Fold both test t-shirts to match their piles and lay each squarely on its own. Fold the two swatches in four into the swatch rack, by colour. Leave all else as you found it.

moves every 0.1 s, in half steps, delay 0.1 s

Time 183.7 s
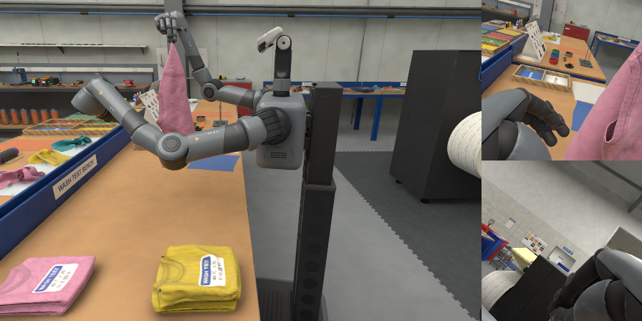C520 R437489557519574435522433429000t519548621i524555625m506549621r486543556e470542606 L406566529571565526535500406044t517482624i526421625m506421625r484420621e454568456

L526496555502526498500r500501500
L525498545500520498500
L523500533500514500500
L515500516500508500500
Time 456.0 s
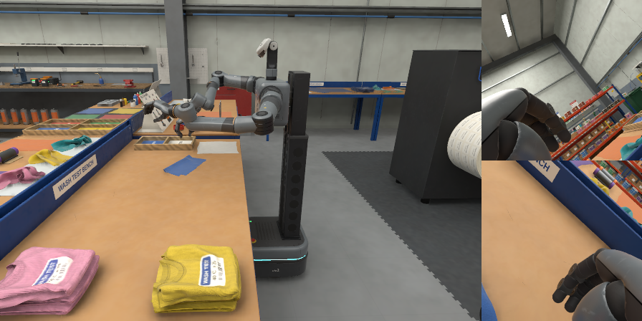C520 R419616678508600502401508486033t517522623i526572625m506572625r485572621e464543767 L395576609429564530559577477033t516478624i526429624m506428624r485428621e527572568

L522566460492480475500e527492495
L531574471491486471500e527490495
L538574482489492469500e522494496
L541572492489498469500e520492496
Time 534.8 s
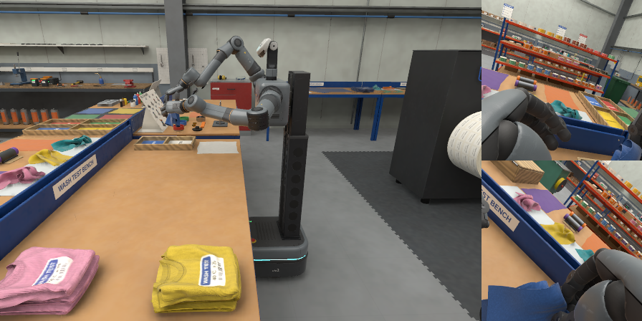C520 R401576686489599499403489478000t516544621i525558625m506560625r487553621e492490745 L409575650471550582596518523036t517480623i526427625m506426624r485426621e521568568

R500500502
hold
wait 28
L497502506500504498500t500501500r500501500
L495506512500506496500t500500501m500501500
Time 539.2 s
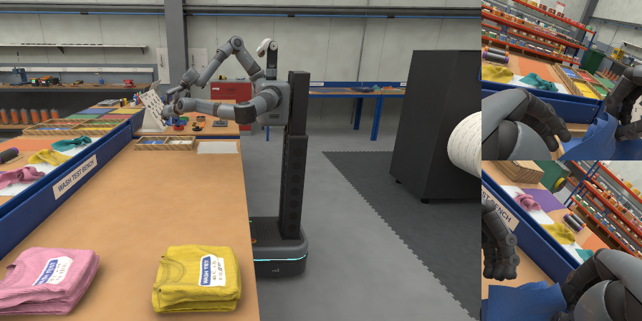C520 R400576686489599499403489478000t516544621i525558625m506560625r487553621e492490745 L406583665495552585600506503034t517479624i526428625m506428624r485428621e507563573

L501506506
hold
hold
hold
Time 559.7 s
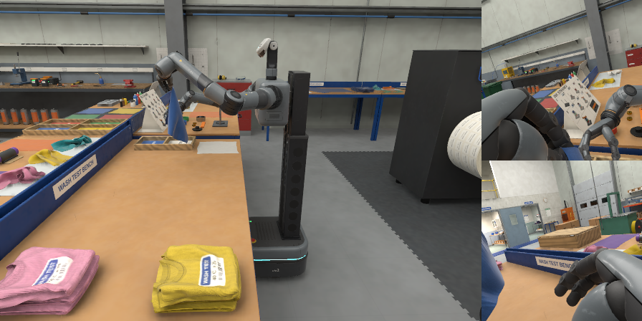C520 R401597701525556421415474454052t517513624i527581625m506581625r484581621e487588792 L409545649515584553556537426000t514451620i524446624m506445625r487451621e491553583

L498498502496532504500
L500498502496532504500
L500500502496532504500
L498500502496532504500
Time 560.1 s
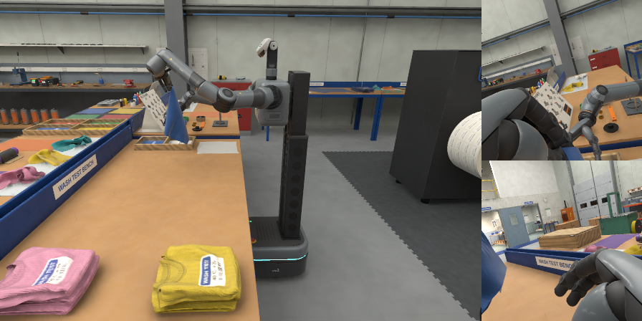C520 R401597701525556421415474454052t517513624i527581625m506581625r484581621e487588792 L409545650524586546535536414000t514450620i524447624m506445625r487451621e482551592

L498500502496526502500
L500500502498518502500
hold
L502498498498504500500
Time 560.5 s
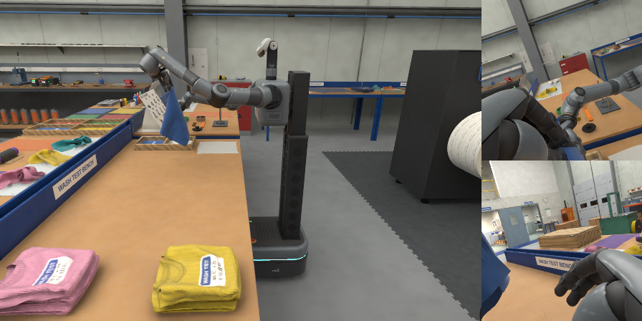C520 R400597701525556421415474454052t517513624i527581625m506581625r484581621e487588792 L409545650531587539518535408000t514450620i524447624m506445625r487451621e476548601

hold
L500500500500500500500
hold
hold
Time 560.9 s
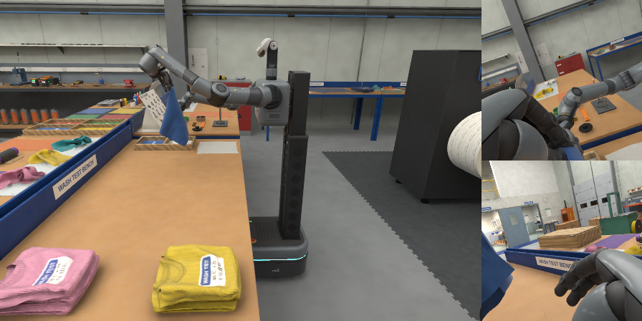C520 R401597701525556421415474454052t517513624i527581625m506581625r484581621e487588792 L409545650531587538516534407000t514450620i524447624m506445625r487451621e476547602

hold
hold
hold
hold
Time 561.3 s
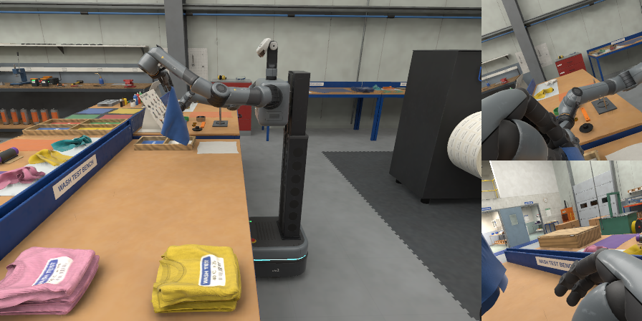C520 R401597701525556421415474454052t517513624i527581625m506581625r484581621e487588792 L409545649531587538516534408000t514450620i524447624m506445625r487451621e476547602

hold
hold
hold
hold
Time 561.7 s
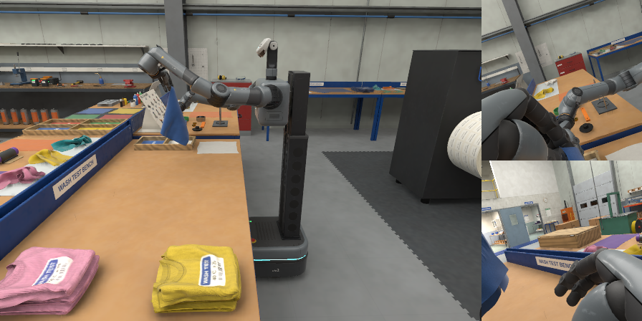C520 R401597701525556421415474454052t517513624i527581625m506581625r484581621e487588792 L409545650531587538516534408000t514450620i524447624m506445625r487451621e476547602

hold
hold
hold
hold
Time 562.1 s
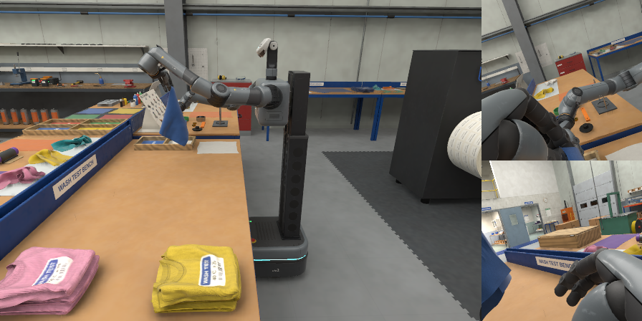C520 R401597701525556421415474454052t517513624i527581625m506581625r484581621e487588792 L409545650531587538516534408000t514450620i524447624m506445625r487451621e476547602

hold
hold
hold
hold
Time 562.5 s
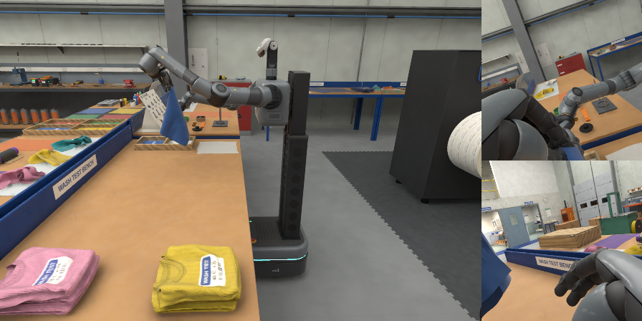C520 R401597701525556421415474454052t517513624i527581625m506581625r484581621e487588792 L409545650531587538516534408000t514450620i524447624m506445625r487451621e476547602

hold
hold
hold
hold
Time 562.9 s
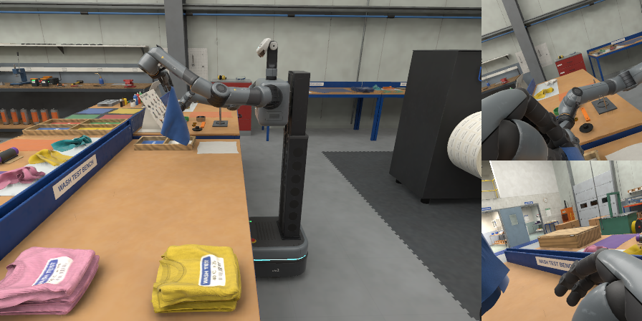C520 R401597701525556421415474454052t517513624i527581625m506581625r484581621e487588792 L409545650531587538516534408000t514450620i524447624m506445625r487451621e476547602

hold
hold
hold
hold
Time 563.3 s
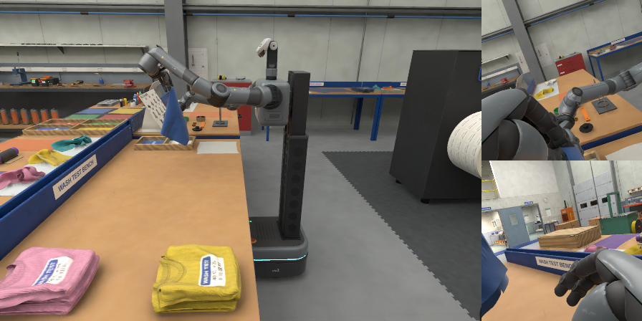C520 R401597701525556421415474454052t517513624i527581625m506581625r484581621e487588792 L409545650531587538516534408000t514450620i524447624m506445625r487451621e476547602

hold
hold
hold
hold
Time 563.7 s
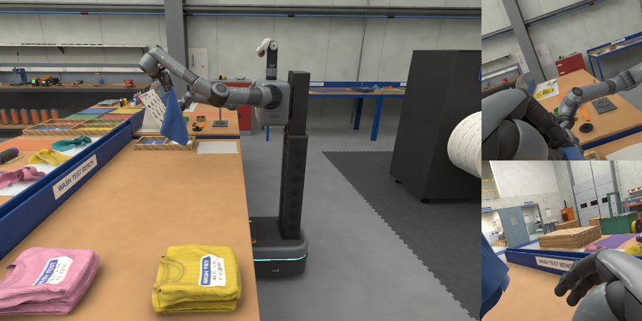C520 R401597701525556421415474454052t517513624i527581625m506581625r484581621e487588792 L409545650531587538516534408000t514450620i524447624m506445625r487451621e476547602

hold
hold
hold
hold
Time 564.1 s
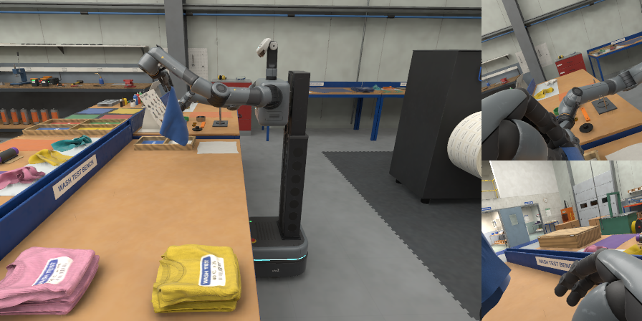C520 R401597701525556421415474454052t517513624i527581625m506581625r484581621e487588792 L409545650531587538516534408000t514450620i524447624m506445625r487451621e476547602

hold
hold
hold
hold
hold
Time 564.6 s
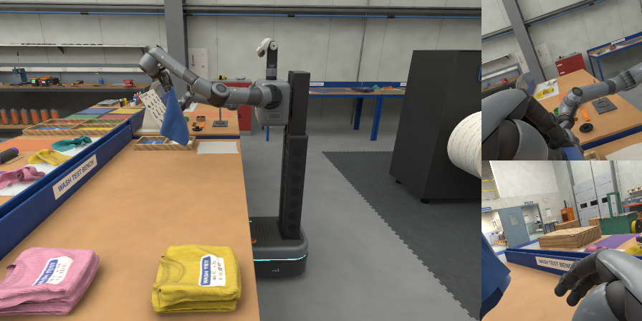C520 R401597701525556421415474454052t517513624i527581625m506581625r484581621e487588792 L409545650531587538516534408000t514450620i524447624m506445625r487451621e476547602

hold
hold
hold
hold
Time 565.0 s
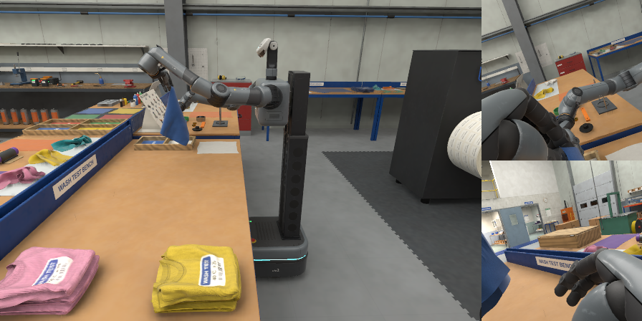C520 R401597701525556421415474454052t517513624i527581625m506581625r484581621e487588792 L409545650531587538516534408000t514450620i524447624m506445625r487451621e476547602

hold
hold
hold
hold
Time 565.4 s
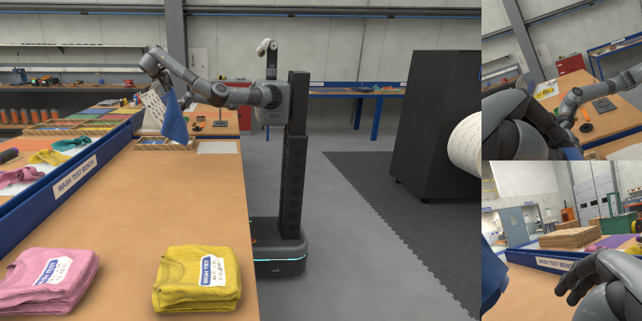C520 R401597701525556421415474454052t517513624i527581625m506581625r484581621e487588792 L409545650531587538516534408000t514450620i524447624m506445625r487451621e476547602

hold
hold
R500496500502496500500 L512500501
R500492498504490502500t500501500i500499500m500499500r500499500 L524500502e517510473
R498486496508484503500 L538500504e528514461
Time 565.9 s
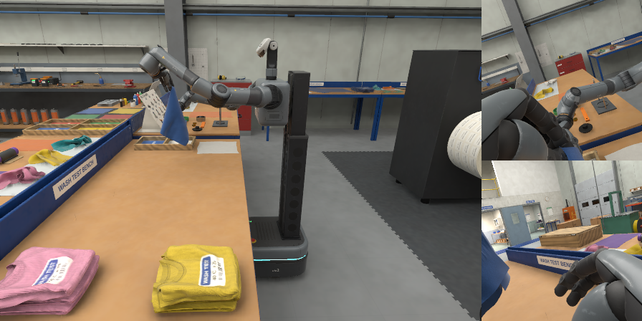C520 R401596701527557422416474452051t517513624i527581625m506581625r484581621e487588792 L411545650531587538516534408000t514450620i524447624m506445625r487451621e476548601

R498484496512478503500r500498500 L548500507e530518457
R500484496512476505500t500505500i500498500m500499500 L551500509e532520459
R501486494512476505500t500501500m500498500r500498500 L549500513e528514465
R501488494512476503500t500504500i500498500r500499500 L547500517
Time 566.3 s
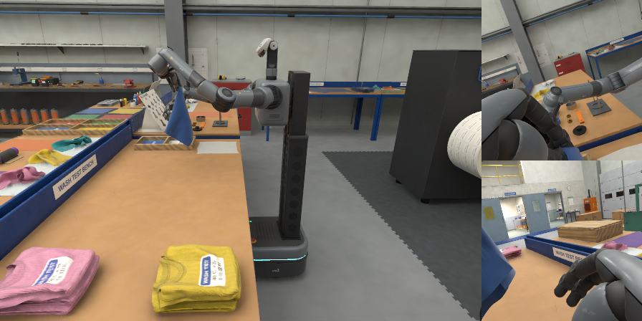C520 R401594701537563432426476437047t517516624i527579625m506580625r485579621e481584787 L421545651531587538516534407000t514450620i524447624m506445625r487451621e483551592

R503486494512476503500t500499500i500499500m500499500r500499500 L542500518
R503488492512478505500t500499500i500499500m500499500r500499500 L538500518
R503486490512478505500t500499500r500498500 L534498519
R505488492512476503500t500504500i500498500m500498500 L530498521
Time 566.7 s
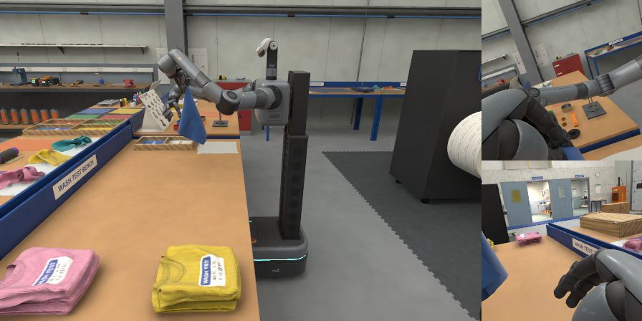C520 R402591699546570445439480424046t517516624i526578625m506578625r485578621e474579781 L429545656531587538516534407000t514450620i524447624m506445625r487451621e488553586

R505488490512476503500t500502500 L526500523
R505488488510478505500t500504500i500498500r500499500 L526502523
R507488487507480507500t500501500m500499500r500499500 L524500526
R510490485507480509500t500503500i500498500m500498500r500499500 L523498530
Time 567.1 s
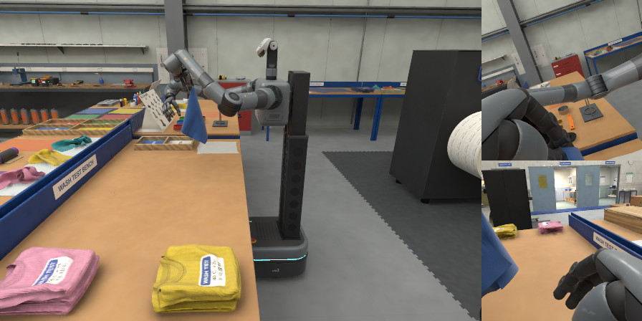C520 R403589698552575459454484413041t517519624i526576625m506576625r485577621e469573773 L435546661531587538516534407000t514450620i524447624m506445625r487451621e490554584

R512492481509480509500t500499500i500499500m500499500r500498500 L523498536e500496496
R512492477509480509500t500499500i500499500m500499500 L520500538e500494498
R513490473507480509500t500499500r500498500 L518500542
R513490471507482509500t500505500i500498500m500498500 L516500546m500511494
